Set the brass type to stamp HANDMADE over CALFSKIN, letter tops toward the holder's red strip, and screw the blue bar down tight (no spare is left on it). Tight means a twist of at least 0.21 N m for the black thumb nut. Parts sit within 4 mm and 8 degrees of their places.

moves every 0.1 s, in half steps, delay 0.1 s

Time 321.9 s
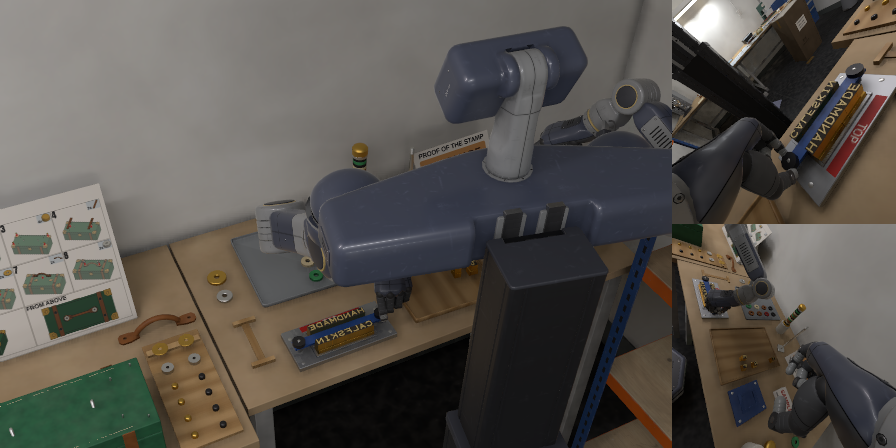C542 R607762584500600500409500541020t517522606i517571607m506544575r490540566l478539560e674737517 L523828548501600493497507600010t518470624i515436625m506455563r490457556l478458550e474753530

L492498497499514502500
hold
L491500497t497464483
L491500497500502500500
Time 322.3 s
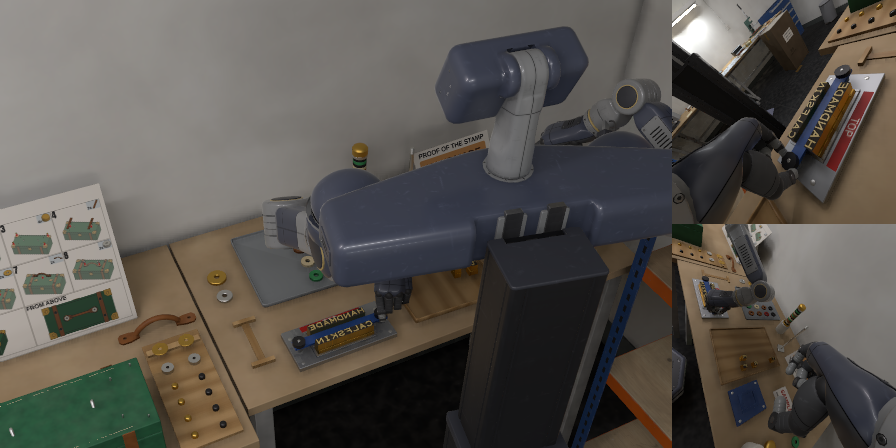C542 R607762584500600500409500541020t517522606i517571607m506544575r490540566l478539560e674737517 L524828548500600493506507600010t518470624i515436625m506455563r490457556l478458550e476752531

hold
hold
L492500497499510502500
L492500497499520502500
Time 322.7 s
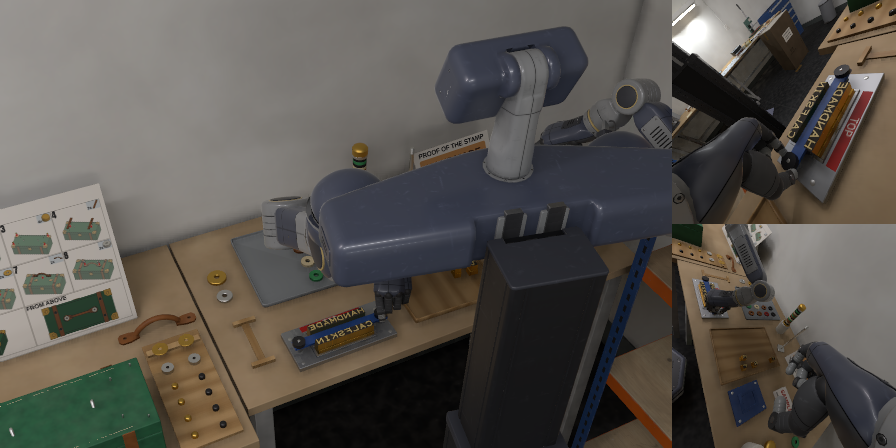C542 R607762584500600500409500541020t517522606i517571607m506544575r490540566l478539560e674737517 L523828548500600493507507600010t517470624i515436625m506455563r490457556l478458550e476752531

L492500497500524500500
L492500497500522500500t496464483
L491500497499514502500
L490500498499508502500
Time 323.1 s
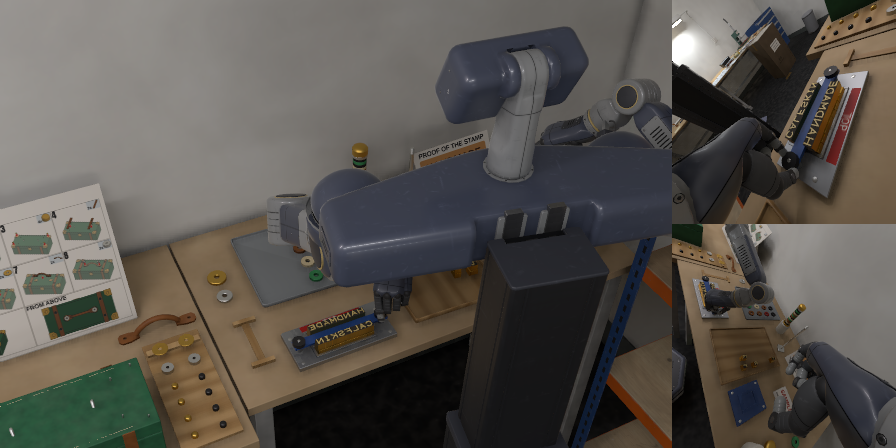C542 R607762584500600500409500541020t517522606i517571607m506544575r490540566l478539560e674737517 L524827548500600493520507598010t519470624i515435625m506455563r490457556l478458550e478751533

hold
Lt495464483i507540478
hold
hold
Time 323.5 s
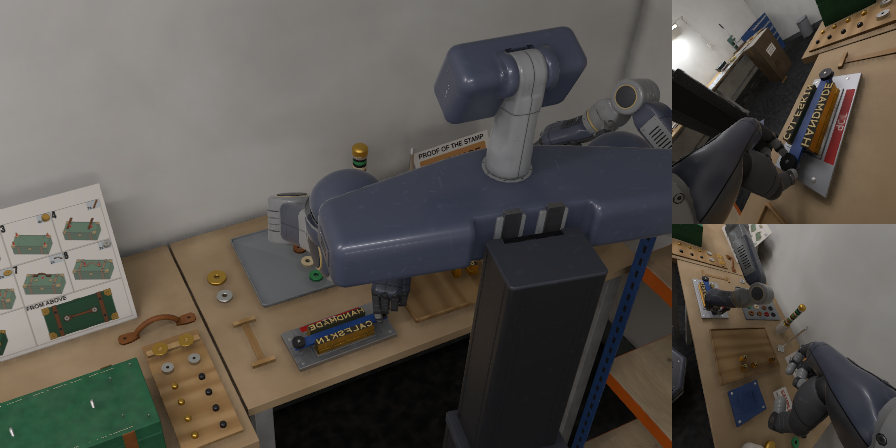C542 R607762584500600500409500541020t517522606i517571607m506544575r490540566l478539560e674737517 L523827548499600493523507597010t516470624i515435625m506455563r490457556l478458550e478751533

Lt497481493i504522492
Lt501500500i499500500
Lt500501500i499498500
Lt500502500i499497500
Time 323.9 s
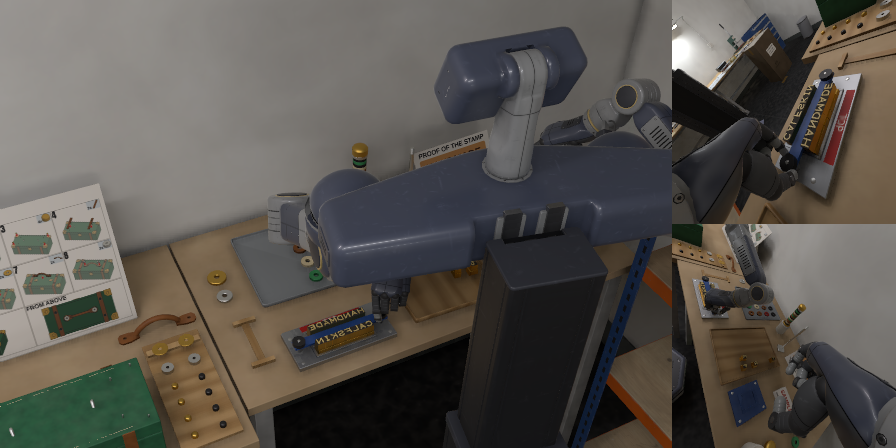C542 R607762584500600500409500541020t517522606i517571607m506544575r490540566l478539560e674737517 L523827548499600493523507597013t517472624i515434625m506455563r490457556l478458550e478751533

Lt500503500i500497500
Lt499507500i500495500m500501503r500501502l500501501
Li500495500m500501506r500500504l501503503
Li500498500r500501504l500502504
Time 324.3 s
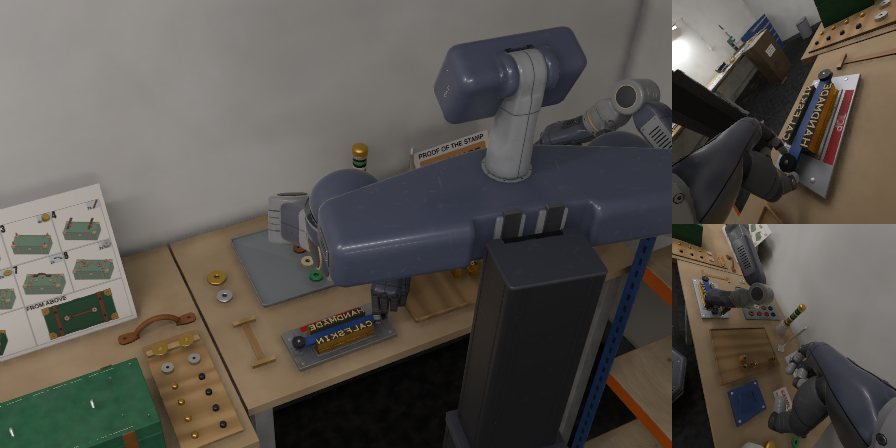C542 R607762584500600500409500541020t517522606i517571607m506544575r490540566l478539560e674737517 L522828548499600493523507597019t516476624i515429625m506455564r490458557l478458551e479751533

Lt499501501m500500506r500503504l501502506
Lm500500506r500503504
L499500497500480500500m500501505r500502504l501500504
L499500497502444501500r500500502l500500502e468510478
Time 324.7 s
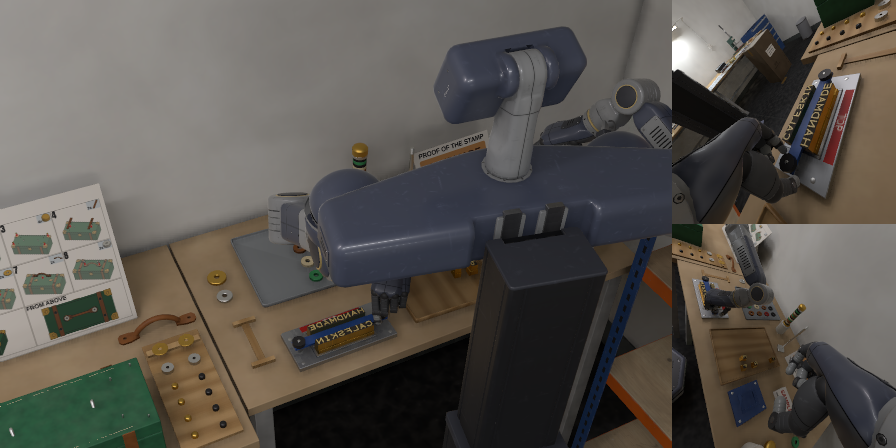C542 R607762584500600500409500541020t517522606i517571607m506544575r490540566l478539560e674737517 L523828548499600493522507597022t515479625i515428625m507456572r490460562l479461557e479751533

L496500499502418501500r500500502l500500502
L496498499501410498500m500500501
L497498497501412498500r500500502e443530435
L497498497500412500500r500499501
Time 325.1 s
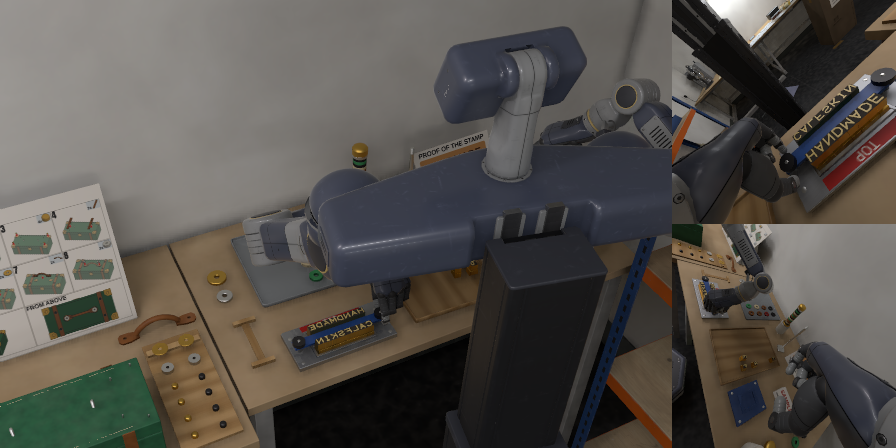C542 R607762584500600500409500541020t517522606i517571607m506544575r490540566l478539560e674737517 L522828548503600494463507593021t515479625i515428625m507457574r490461565l478461559e469756525

L499500497500430500500
L499500497501466498500
hold
hold
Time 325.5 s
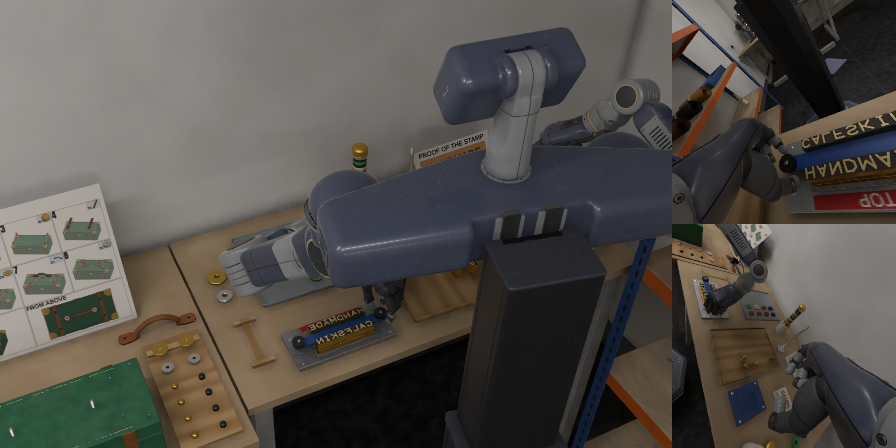C542 R607761583500600500409500541020t517522606i517571607m506544575r490540566l478539560e674737517 L522828548505600495430507571021t515479625i515428625m507457574r490460566l478461559e461761512

hold
L499498497t500494500i500505500
L499498497
Lt500494500i500505500
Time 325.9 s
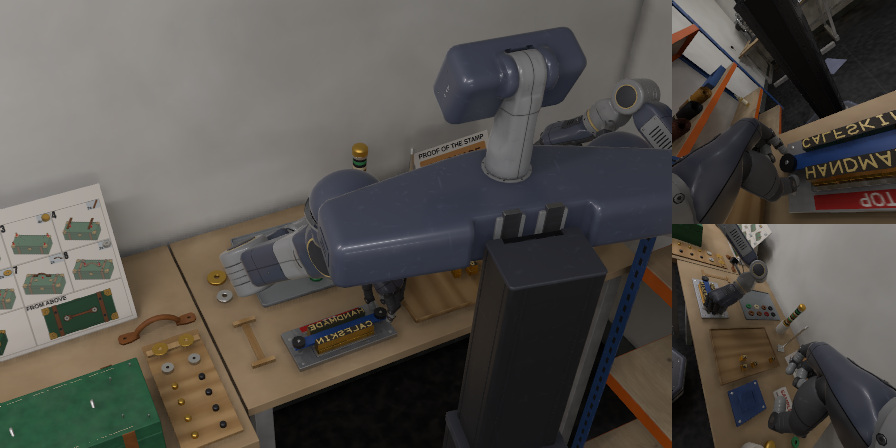C542 R607762584500600500409500541020t517522606i517571607m506544575r490540566l478539560e674737517 L522828548505600495430507571018t515476625i515430626m507457574r490460566l478461559e461761512

Lt500494500i500506500
Lt499499500i500505500
Lt500498499i500502499
Lt501483495i502516495m500500499r500500499l501500499
Lt503467487i505529487m500500497r500500497l501500497
Lt505458480i508538480
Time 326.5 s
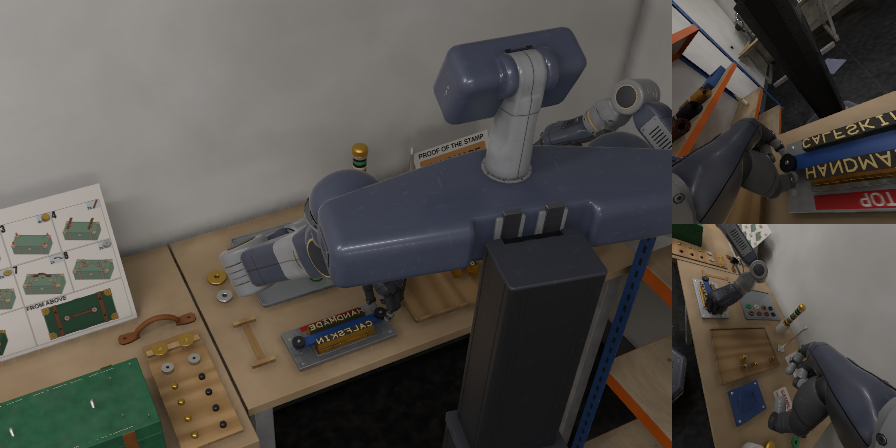C542 R607762584500600500409500541020t517522606i517571607m506544575r490540566l478539560e674737517 L522827548505600495430507571012t515473625i515435625m507457574r490460566l479461559e461761512

Li507538480m500500497r500500497
Lm500500497r500500497l501500497
Lt504461481m500500497
Lm500500497r500500497
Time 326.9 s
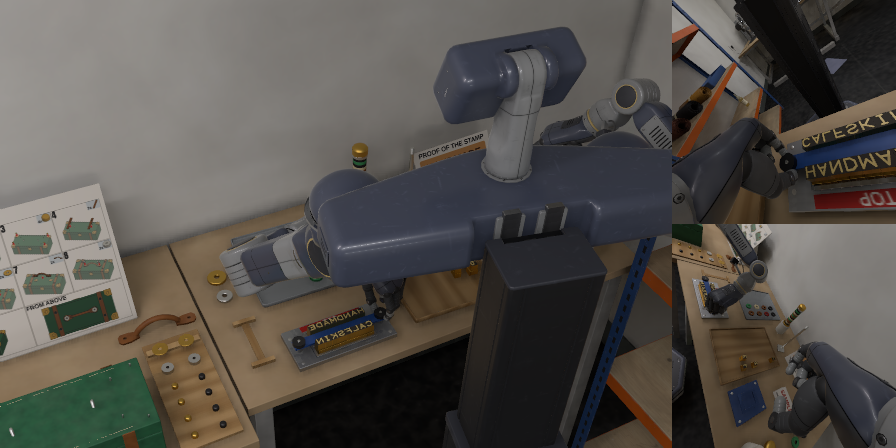C542 R607762584500600500409500541020t517522606i517571607m506544575r490540566l478539560e674737517 L522828548505600495430507571010t516470624i515435625m507457570r490460562l479461556e461761512

Lm500500497r500499497l500500498
hold
Lm500500497r500499497l500499498
hold
hold
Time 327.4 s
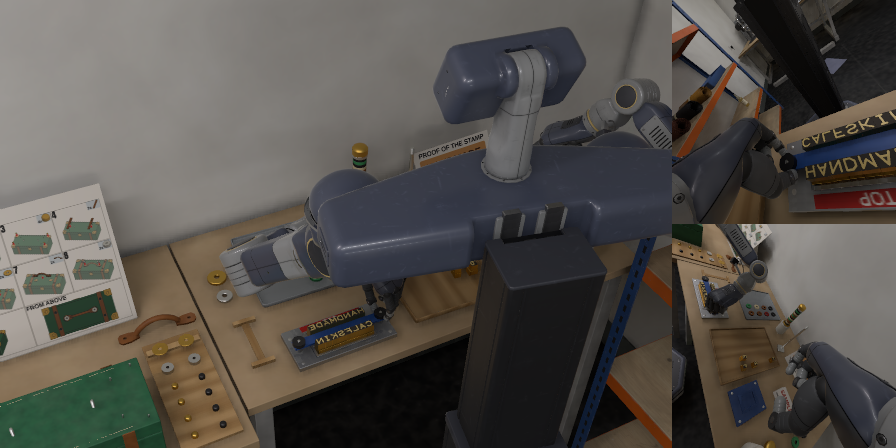C542 R607762584500600500409500541020t517522606i517571607m506544575r490540566l478539560e674737517 L522828548505600496430507571010t516470624i515435625m507457566r490459558l479460552e461761512

L499498496500512500500m500499498r499499499l500499499
L499498496500522500500
L501498498500526500500e514484533
L499498497500528500500m500499499r500498499l500499499
